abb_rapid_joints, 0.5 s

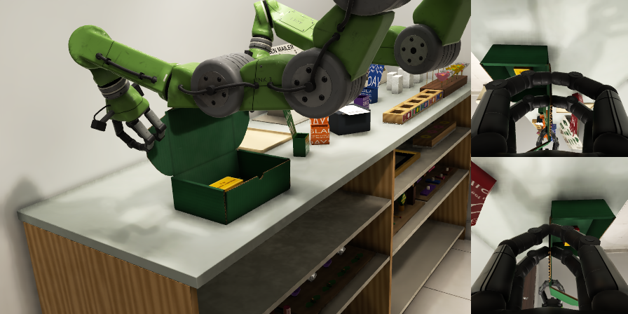R joints 13 22 57 30 150 145 -58, 611 -202 988, 2 44 -90, -100 5 0, 0, tips 19 -5 146, 18 5 147, -18 7 146, -18 -7 146. L joints 6 27 46 34 152 141 -55, 626 147 972, -2 -44 -90, 100 -5 0, 0, tips 19 7 129, 18 -3 129, -18 -6 130, -18 9 130. Torso joints 718. Base. Camera -214 907 1297, 59 -75 -31, -80 -60 -7
T_ROB_R: MoveAbsJ [12.5,21.6,57.1,30.5,150.5,144.7,-57.5], vmax, fine, tool0;
T_ROB_R: g_MoveTo 0.0;
T_ROB_R: Set_thumb [18.5,-4.8,146.4];
T_ROB_R: Set_index [18.4,5.5,146.8];
T_ROB_R: Set_middle [-18.4,6.8,145.6];
T_ROB_R: Set_ring [-18.4,-6.7,145.9];
T_ROB_L: MoveAbsJ [6.3,27.1,46.5,34.4,152.3,141.5,-55.0], vmax, fine, tool0;
T_ROB_L: g_MoveTo 0.0;
T_ROB_L: Set_thumb [18.6,7.2,129.4];
T_ROB_L: Set_index [18.4,-3.3,129.3];
T_ROB_L: Set_middle [-18.4,-5.6,130.2];
T_ROB_L: Set_ring [-18.4,8.7,130.2];
Set_torso [717.5];
Set_base [0.0,0.0,0.0];

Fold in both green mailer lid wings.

T_ROB_R: Set_thumb [18.5,12.3,136.9];
T_ROB_R: Set_index [18.4,-19.7,131.3];
T_ROB_R: Set_middle [-18.4,-14.8,133.1];
T_ROB_R: Set_ring [-18.4,15.7,132.7];
T_ROB_L: MoveAbsJ [6.3,26.8,47.2,34.4,151.9,142.1,-55.4], vmax, fine, tool0;
T_ROB_L: g_MoveTo 0.4;
T_ROB_L: Set_thumb [18.6,-1.0,123.6];
T_ROB_L: Set_index [18.4,10.3,119.6];
T_ROB_L: Set_middle [-18.4,8.7,119.6];
T_ROB_L: Set_ring [-18.4,-6.6,120.6];
Set_base [0.1,0.0,0.0];
